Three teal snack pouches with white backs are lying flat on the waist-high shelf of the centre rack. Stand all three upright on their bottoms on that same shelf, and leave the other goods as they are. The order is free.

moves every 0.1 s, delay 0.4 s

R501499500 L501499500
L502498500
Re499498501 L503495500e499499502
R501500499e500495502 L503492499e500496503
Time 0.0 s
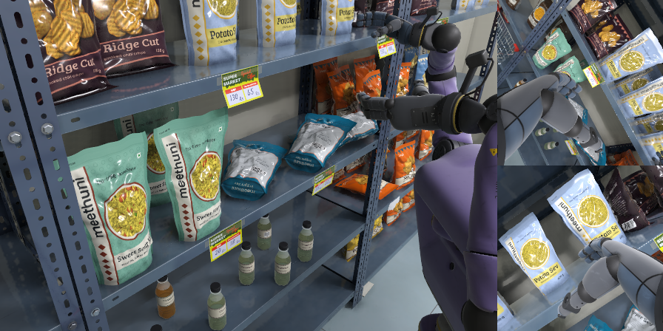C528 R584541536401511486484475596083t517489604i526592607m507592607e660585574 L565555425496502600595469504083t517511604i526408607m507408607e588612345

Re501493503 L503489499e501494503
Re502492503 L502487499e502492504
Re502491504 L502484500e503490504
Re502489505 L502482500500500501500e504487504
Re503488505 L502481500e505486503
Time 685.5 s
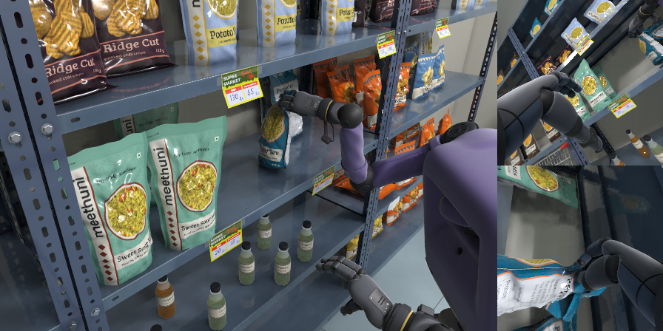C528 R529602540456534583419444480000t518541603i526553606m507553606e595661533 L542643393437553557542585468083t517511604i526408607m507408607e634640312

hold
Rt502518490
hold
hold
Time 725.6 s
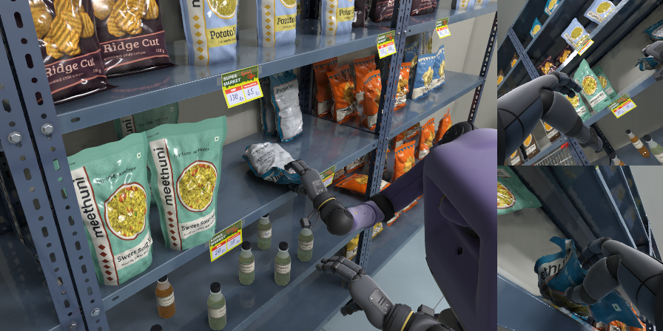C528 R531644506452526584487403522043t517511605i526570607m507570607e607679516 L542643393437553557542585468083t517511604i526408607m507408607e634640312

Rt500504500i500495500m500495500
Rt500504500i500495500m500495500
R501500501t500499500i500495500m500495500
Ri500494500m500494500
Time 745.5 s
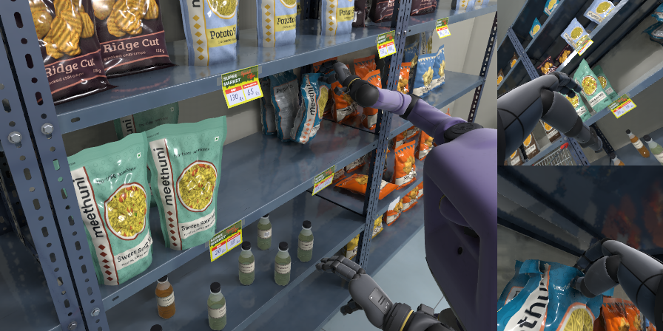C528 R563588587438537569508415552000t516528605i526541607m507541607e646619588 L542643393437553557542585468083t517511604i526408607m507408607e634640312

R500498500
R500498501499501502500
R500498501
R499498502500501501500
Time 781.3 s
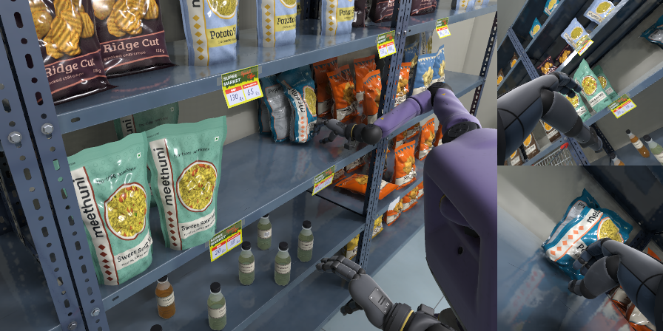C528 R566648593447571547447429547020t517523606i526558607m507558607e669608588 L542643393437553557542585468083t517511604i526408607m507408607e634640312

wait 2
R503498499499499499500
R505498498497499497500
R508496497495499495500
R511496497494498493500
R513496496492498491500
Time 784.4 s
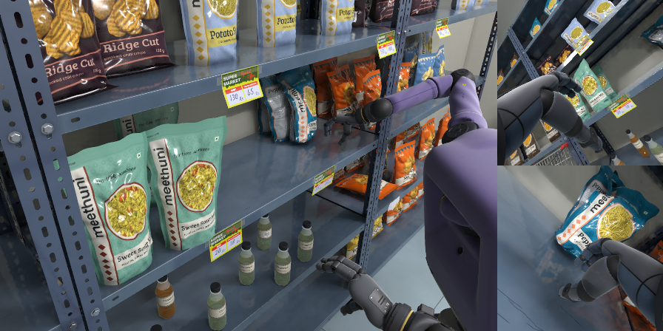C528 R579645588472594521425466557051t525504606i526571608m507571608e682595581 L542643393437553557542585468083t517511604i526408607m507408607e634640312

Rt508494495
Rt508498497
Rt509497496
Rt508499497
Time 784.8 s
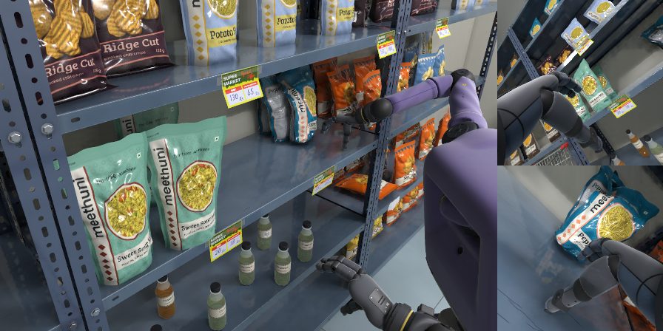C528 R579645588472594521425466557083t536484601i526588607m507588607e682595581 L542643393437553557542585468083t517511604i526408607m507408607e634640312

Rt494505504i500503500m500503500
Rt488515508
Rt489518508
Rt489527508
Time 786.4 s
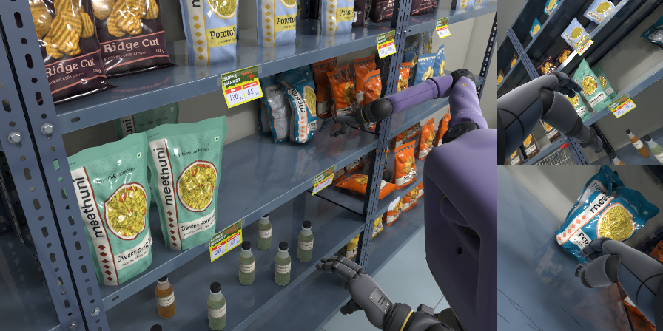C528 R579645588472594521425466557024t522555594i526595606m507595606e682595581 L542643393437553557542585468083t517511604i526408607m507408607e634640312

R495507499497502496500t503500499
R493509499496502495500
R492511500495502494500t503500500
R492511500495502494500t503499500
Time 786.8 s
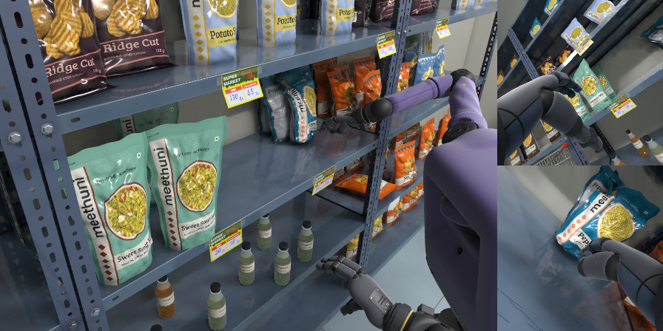C528 R579646588473594520425466557010t527569577i526595606m507595606e682595581 L542643393437553557542585468083t517511604i526408607m507408607e634640312

R493508500496502495500t503499500
R494505501498501497500t503499500
R495502503499500498500t503500499
R495500504
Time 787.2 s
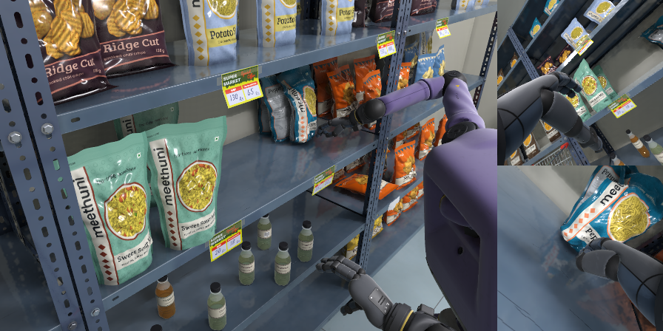C528 R576650587481597515424476561010t530569576i526595606m507595606e675598584 L542643393437553557542585468083t517511604i526408607m507408607e634640312

R495499504t502501499
R495499505t502500499
R494499505t503500499
R494498505t503500499
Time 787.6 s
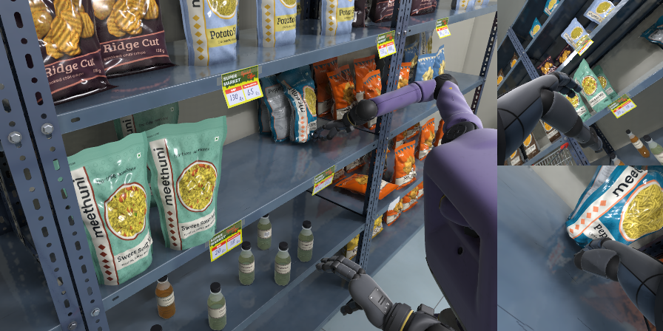C528 R573654588487599511424483563011t533568575i526595606m507595606e670601586 L542643393437553557542585468083t517511604i526408607m507408607e634640312

R494498506t502500498
R494499506t502500498i500502499m500502499
R495499506t502500498
R496498505t502501498
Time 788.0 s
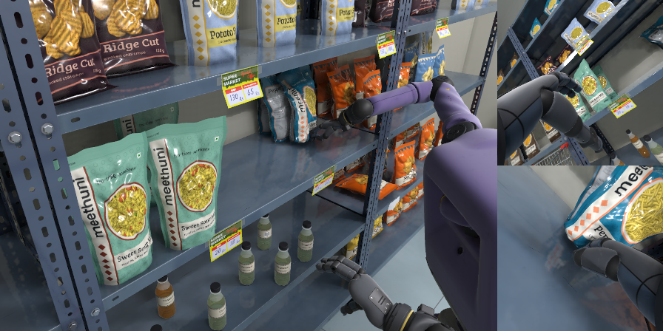C528 R570654590487599511424483563009t536569574i526594607m507594607e668603587 L542643393437553557542585468083t517511604i526408607m507408607e634640312

R497498504t502501500
R497498503t502501500
Rt503500500
hold
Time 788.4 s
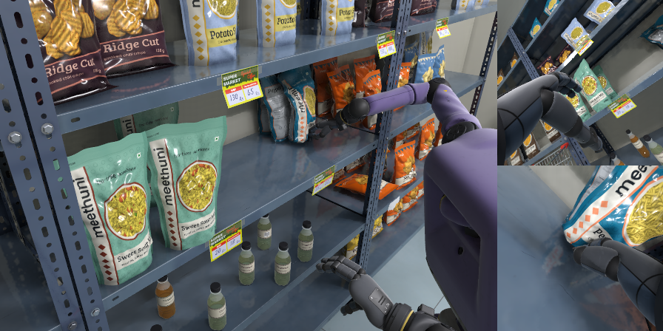C528 R568654592487599511424483563006t539569572i526591607m507591607e666604587 L542643393437553557542585468083t517511604i526408607m507408607e634640312

Rt502500499
Rt502501499
Rt502501499
Rt502501499
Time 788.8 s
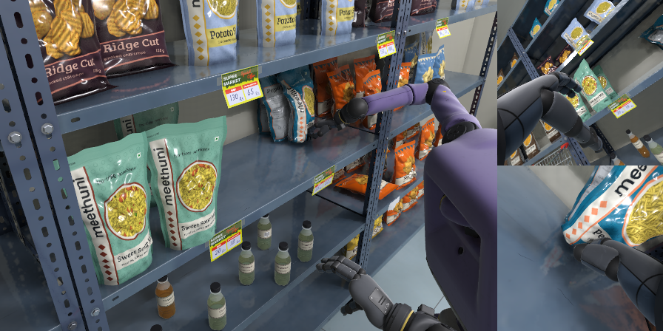C528 R567654593487599511424483563005t542570571i526591607m507591607e665605587 L542643393437553557542585468083t517511604i526408607m507408607e634640312

Rt501501498
Rt501500498
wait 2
R499499502501500501500
R498499503501500502500
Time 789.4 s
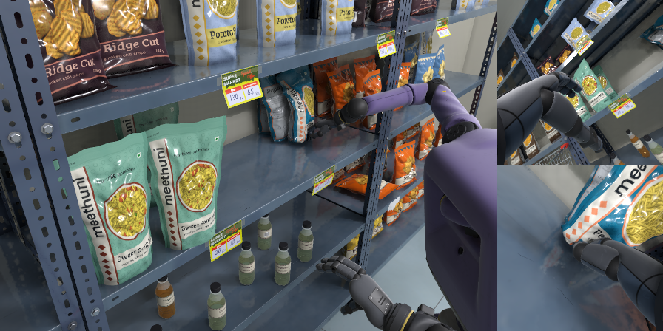C528 R567654593487599511424483563004t545571569i526591607m507591607e665605587 L542643393437553557542585468083t517511604i526408607m507408607e634640312

R497499504501500502500
R496499505502500503500t500500501
R495500505503500504500
R494500505503500504500
R494499505503500503500
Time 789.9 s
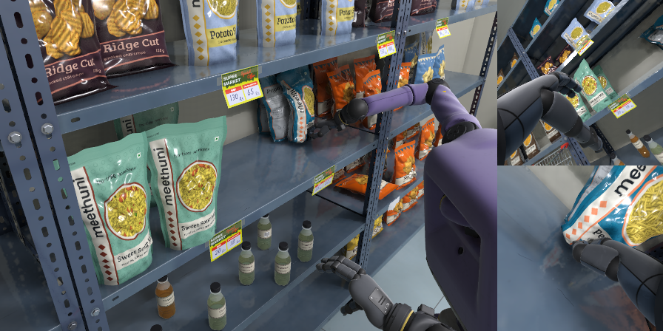C528 R566654593486598512424481563004t546571568i526591607m507591607e665605587 L542643393437553557542585468083t517511604i526408607m507408607e634640312

R495499506503500503500i500508498m500508498
R495499505502500503500i500513496m500513496
R496498504i500515495m500515495
Ri500515495m500515495
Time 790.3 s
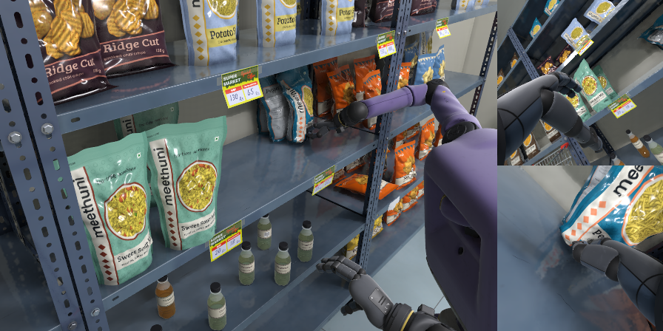C528 R565655594481597515426476562003t546571569i526590607m507590607e665606588 L542643393437553557542585468083t517511604i526408607m507408607e634640312

hold
R498496503501500501500i500504499m500504499
Ri500500499m500500499
Ri500499500m500499500
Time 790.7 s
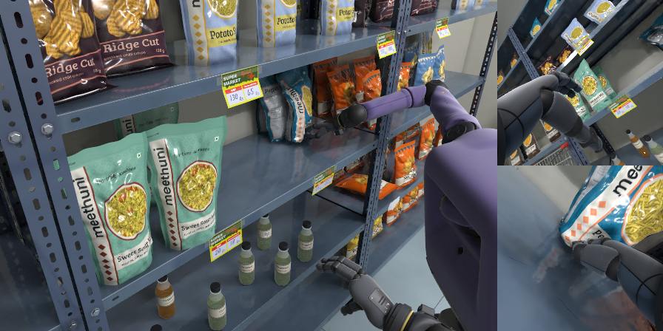C528 R563656595478596518426472561007t546571569i526593607m507593607e664606588 L542643393437553557542585468083t517511604i526408607m507408607e634640312

Ri500502499m500502499
hold
Ri500504499m500504499
hold
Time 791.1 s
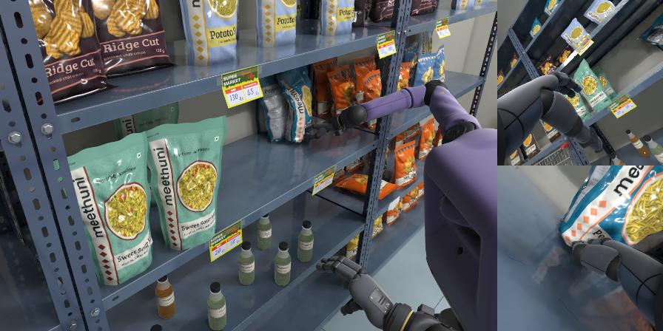C528 R563656596478596518426471561007t546571569i526594607m507594607e664606588 L542642393437553557542585468083t517511604i526408607m507408607e634640312

hold
hold
R501497501i500504499m500504499
R503497500
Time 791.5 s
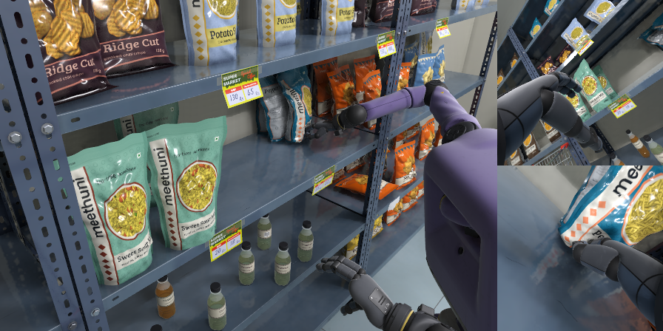C528 R563656596477596519426471561005t546571569i526591607m507591607e664606588 L542642393437553557542585468083t517511604i526408607m507408607e634640312

R505497498
R506496496i500505498m500505498
R508496494i500506498m500506498
R510497492i500503499m500503499
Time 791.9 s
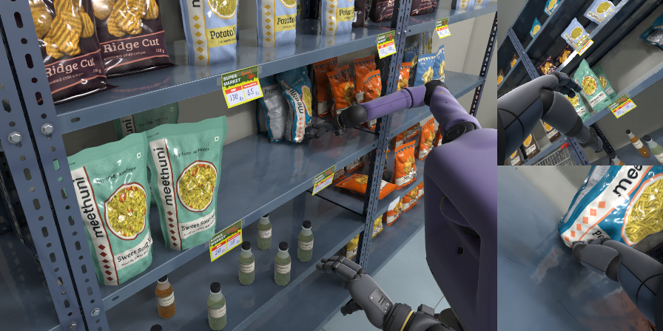C528 R563656596477596519426470561005t546571569i526591607m507591607e665606588 L542643393437553557542585468083t517511604i526408607m507408607e634640312

R510497492
R510497491i500499500m500499500
R511497490
R511496491
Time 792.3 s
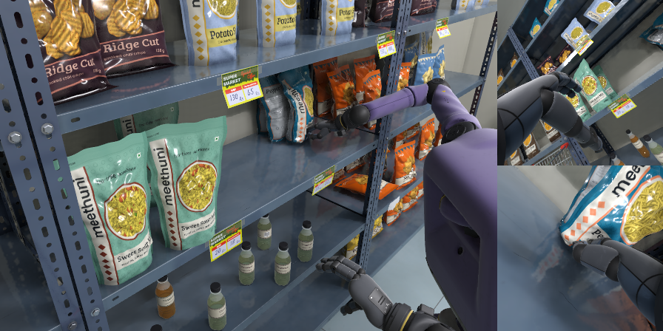C528 R565655594477596519426471561008t546571569i526594606m507594606e666604587 L542643393437553557542585468083t517511604i526408607m507408607e634640312

R511495490500500501500
R511494490
R509494492
R506496494
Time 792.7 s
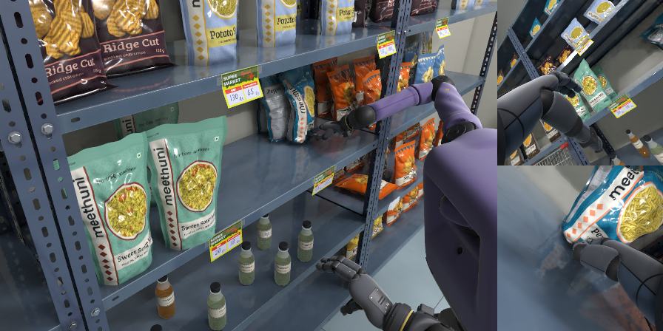C528 R569655590477596519426470561008t546571569i526595606m507595606e669602586 L542643393437553557542585468083t517511604i526408607m507408607e634640312

R504497497
R502498499
R501499499501500500500
hold
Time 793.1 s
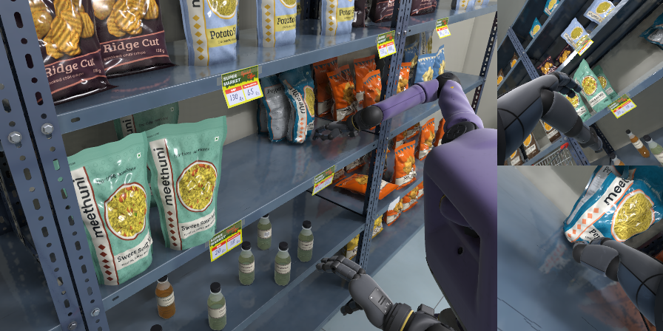C528 R573653586476595519427470561008t546571569i526595606m507595606e673599585 L542643393437553557542585468083t517511604i526408607m507408607e634640312

R501499500
R501497500t505490511i500485501m500486501
R502491497500500501500t499459533i500497501m500497501
R502483494t473427535
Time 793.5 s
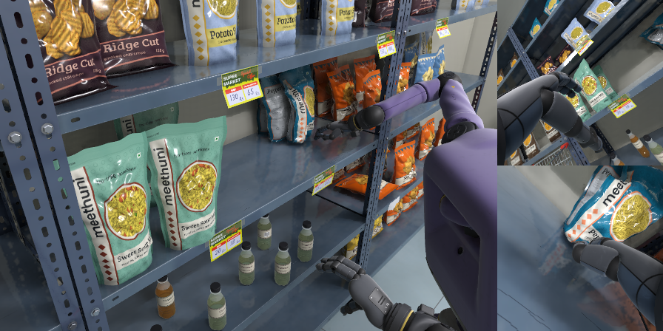C528 R574652586476595520427469561008t546571569i526595606m507595606e673599585 L542643393437553557542585468083t517511604i526408607m507408607e634640312

R503477490501500501500t468434526
R504476487t472452507
R502479483501500501500t486476497
R500483479501499501500t494488497
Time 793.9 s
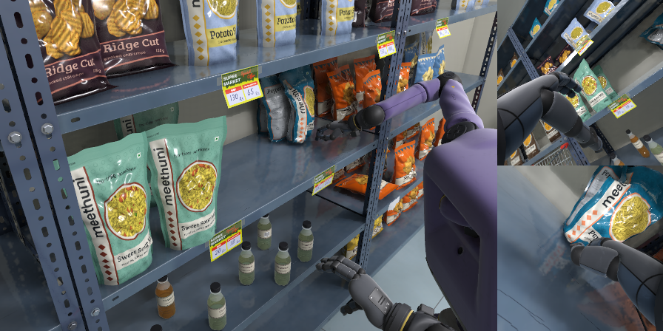C528 R574651585476595520427469561010t550561580i526587607m507587607e673599585 L542643393437553557542585468083t517511604i526408607m507408607e634640312

R497486471501497501500
R495486465500496501500
R492486460501496501500
R491487456501495501500
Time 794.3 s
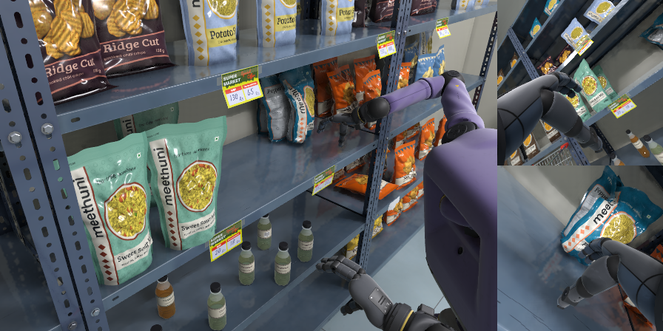C528 R575642580475594521427467560081t520494606i526591607m507591607e674597584 L542642393437553557542585468083t517511604i526408607m507408607e634640312

R491489457501494501500
R492491460500495501500e440555499
R492491460500495501500e435551489
R490489456501494501500e431536479
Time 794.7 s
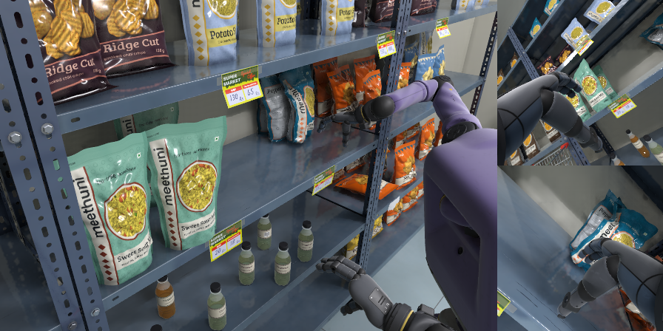C528 R572636565472594521425465556083t517489604i526591607m507591607e665604587 L542643393437553557542585468083t517511604i526408607m507408607e634640312

R490490455502494501500e438518477
R490491458501494501500e453494480
R492493463500495501500e467479485
R493494468500496501500e474476487
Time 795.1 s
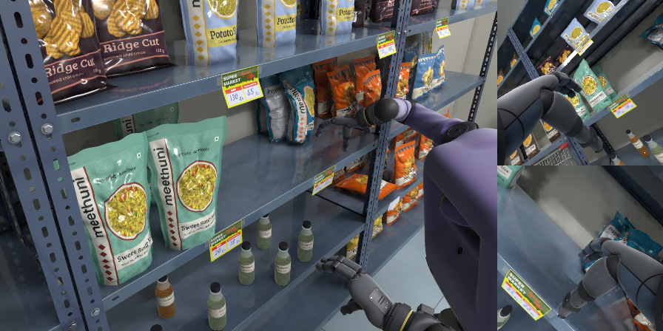C528 R568632547469593518421464550083t517489604i526591607m507591607e640625587 L542643394437553557542585468083t517511604i526408607m507408607e634640312

R494495474500496500500e479481487
R496496482500497500500e485489489
R498497489e491493494
R500498495
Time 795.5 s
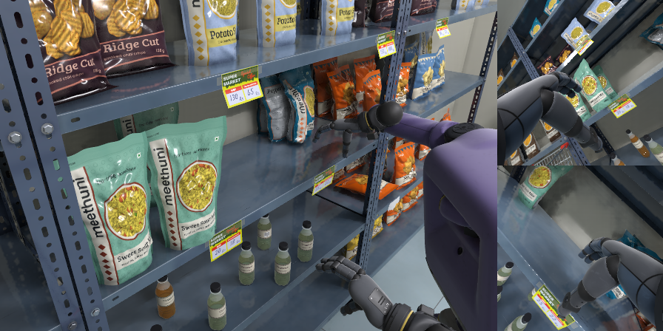C528 R563629529467593517418463543083t517489604i526591607m507591607e619625579 L542643393437553557542585468083t517511604i526408607m507408607e634640312

hold
hold
hold
hold
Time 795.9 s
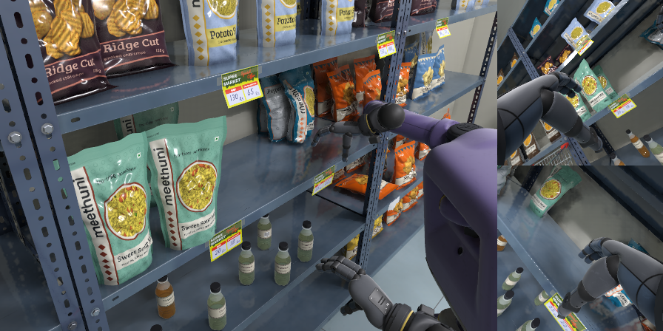C528 R561628520466593516416463539083t517489604i526591607m507591607e612619574 L542643393437553557542585468083t517511604i526408607m507408607e634640312

hold
hold
hold
hold
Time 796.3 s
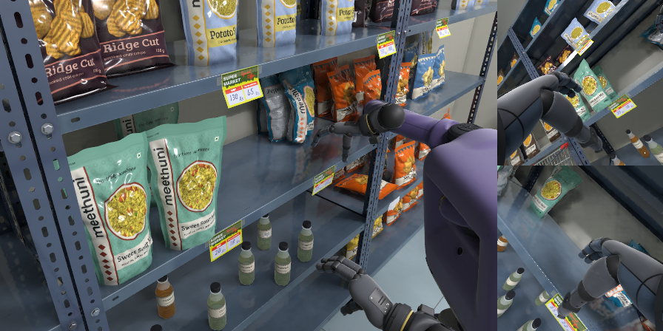C528 R561628519466593516416463539083t517489604i526591607m507591607e612619574 L542643393437553557542585468083t517511604i526408607m507408607e634640311

hold
hold
hold
hold
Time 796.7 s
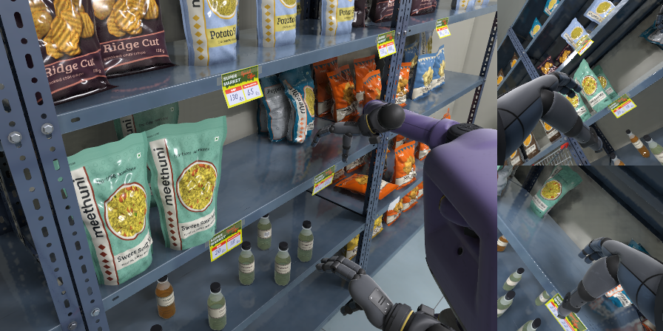C528 R561628519466593516416463539083t517489604i526591607m507591607e612619574 L542643393437553557542585468083t517511604i526408607m507408607e634640311

done
